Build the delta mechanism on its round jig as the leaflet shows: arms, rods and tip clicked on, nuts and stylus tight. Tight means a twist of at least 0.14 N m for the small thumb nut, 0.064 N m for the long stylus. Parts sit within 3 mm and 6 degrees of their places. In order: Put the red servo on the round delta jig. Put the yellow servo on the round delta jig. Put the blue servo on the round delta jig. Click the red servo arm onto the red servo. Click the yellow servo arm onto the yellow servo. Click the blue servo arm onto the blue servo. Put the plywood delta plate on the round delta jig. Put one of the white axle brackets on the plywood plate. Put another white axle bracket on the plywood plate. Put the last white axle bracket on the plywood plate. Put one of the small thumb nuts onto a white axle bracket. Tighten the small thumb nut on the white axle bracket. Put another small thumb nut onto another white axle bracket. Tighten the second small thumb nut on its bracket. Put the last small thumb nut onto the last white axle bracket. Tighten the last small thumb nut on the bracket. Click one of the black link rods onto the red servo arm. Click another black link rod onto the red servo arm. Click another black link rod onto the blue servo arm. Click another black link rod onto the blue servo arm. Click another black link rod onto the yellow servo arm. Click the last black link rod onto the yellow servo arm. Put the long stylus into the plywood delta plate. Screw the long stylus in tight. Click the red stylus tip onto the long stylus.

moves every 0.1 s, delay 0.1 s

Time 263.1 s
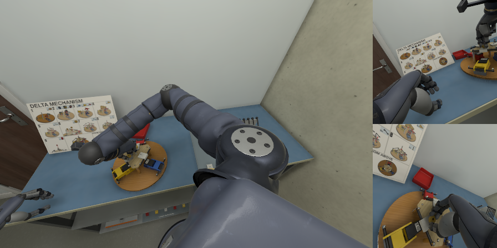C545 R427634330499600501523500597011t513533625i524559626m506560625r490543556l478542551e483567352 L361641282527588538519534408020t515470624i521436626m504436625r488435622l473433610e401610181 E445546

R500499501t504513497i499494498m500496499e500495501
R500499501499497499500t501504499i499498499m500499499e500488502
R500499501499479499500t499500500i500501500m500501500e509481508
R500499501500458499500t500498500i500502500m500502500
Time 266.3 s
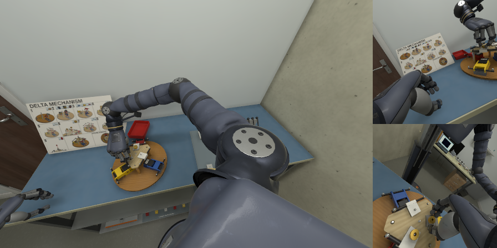C546 R427633330500600499522499402021t515528624i524564626m507565625r490540566l479540560e492563357 L360640282527589538519534408020t515470624i521436626m504436625r488435622l473433610e401610181 E445546

Rt500505500i500494500m500495500
hold
R501501500i500494499
R501501500500504500500t500499500i499498499m500495500
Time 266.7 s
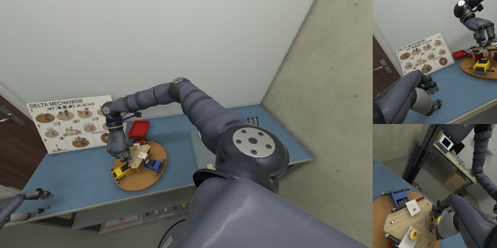C546 R427633330500600499522500402015t515531624i524561626m507561625r490540566l479540560e492563357 L361640282527588538519534408020t515470624i521436626m504436625r488435622l473433610e401610181 E445546

R500501500501522499500t501504499i499496499m500499499
R500501501501542499500t502510497i499494498m499497498r500500498l500500498e536494513
R501500501500552500500t502516495i499492498m499496497r500500497
R501500501500552501500m499495498l500500497e542490511
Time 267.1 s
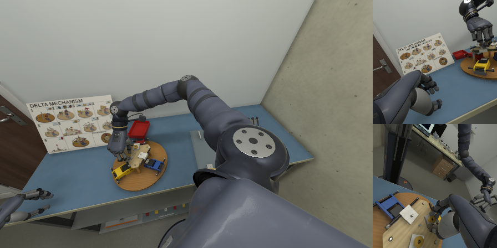C546 R427633330501600501480501402013t514532624i524560626m506560625r490540565l479540559e500562360 L361640282527588538519534408020t515470624i521436626m504436625r488435622l473433610e401610181 E445546

R500500500500546501500r500500497
R500500500500540501500i498492497m500494498r500500497l501500498e523479505
R500500500500536501500l501501498
R500500500500530500500t504513496r500500497l501501498
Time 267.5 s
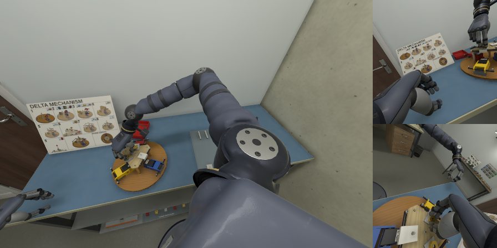C546 R427634330501600501424501435012t513533624i525559626m506560625r490540561l479540556e513556363 L360641282527588538519534408020t515470624i521436626m504436625r488435622l473433610e401610181 E445546

R500500500500525500500l500500498e498475499
R500500500500522500500r500501497l500500498e494475498
R500500499500521500500
R500500499500523500500l500501498
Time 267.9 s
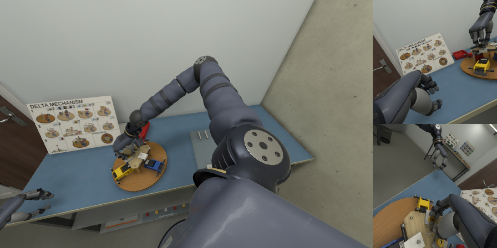C546 R427634330500600500406500467012t514533624i525559625m506559625r491540558l479540553e514547363 L360641282527588538519534408020t515470624i521436626m504436625r488435622l473433610e401610181 E445546

R500500500500528500500r499501498
R500500500500532500500
R500500500500535500500e496520501
R499500500500543500500r500502499l500501499
